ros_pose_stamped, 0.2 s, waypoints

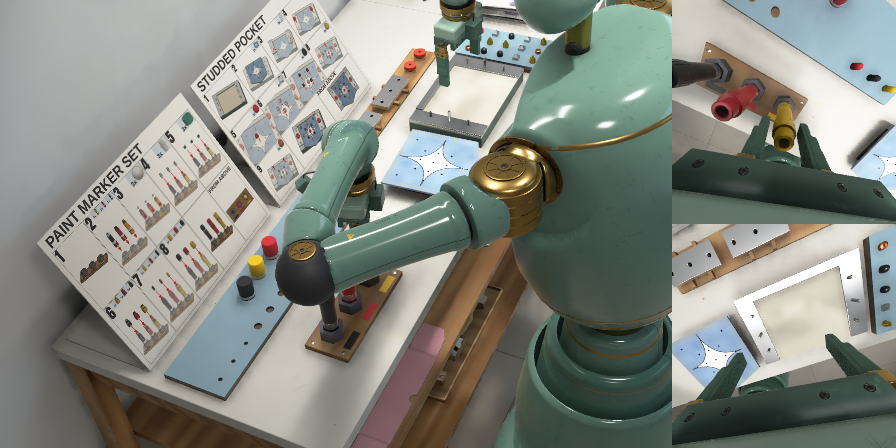R 466 -242 143, 0 0 -100, 0 -100 0, 110. L 375 243 121, 0 1 -100, 41 -91 -1, 39. Base. Camera -441 1212 1379, 48 -54 -69, -81 -58 -11
right_pose: {position: {x: 0.4657, y: -0.2422, z: 0.1435}, orientation: {x: 1.000, y: 0.001, z: 0.000, w: 0.001}}
right_gripper: {position: 0.1100}
left_pose: {position: {x: 0.3752, y: 0.2430, z: 0.1210}, orientation: {x: -0.978, y: -0.210, z: 0.000, w: 0.004}}
left_gripper: {position: 0.0386}
base: {forward: 0.0000, left: 0.0000, turn_left: 0.000}

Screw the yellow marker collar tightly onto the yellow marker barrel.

left_pose: {position: {x: 0.3744, y: 0.2425, z: 0.1215}, orientation: {x: -0.925, y: -0.380, z: 0.001, w: 0.004}}
base: {forward: 0.0001, left: 0.0000, turn_left: 0.000}
